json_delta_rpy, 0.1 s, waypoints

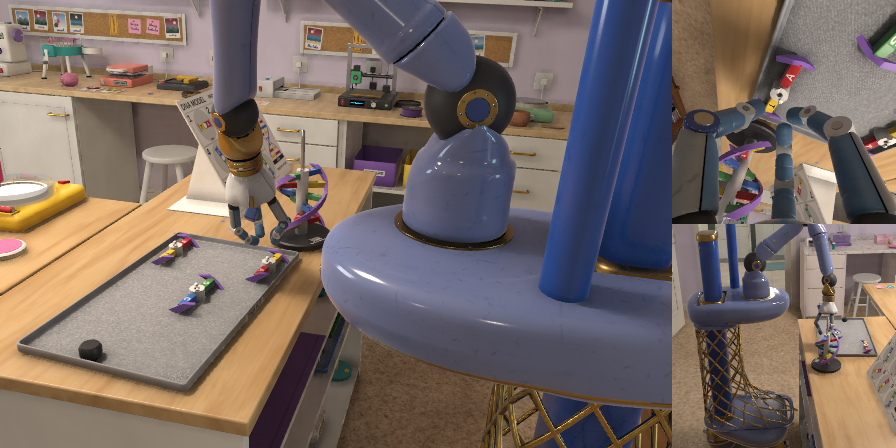R 400 -187 846, -5 -30 -95, 98 -17 0, 19, tips 0 -30 147, 10 6 147, -10 6 147. Base. Camera 84 736 1270, 17 -91 -38, -98 -20 4

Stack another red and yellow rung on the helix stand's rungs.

{"arm": {"position": {"x": 2.5, "y": 10.0, "z": -28.8}, "rotation": {"roll": 0.8, "pitch": -0.4, "yaw": 2.0}, "thumb": {"thumb_x": 0.0, "thumb_y": -0.8, "thumb_z": -0.4}, "index": {"index_x": 0.0, "index_y": 0.1, "index_z": 0.0}, "middle": {"middle_x": -0.1, "middle_y": 0.1, "middle_z": 0.0}}, "base": {"forward": -0.1, "left": -0.2, "turn_left": 0.0}}
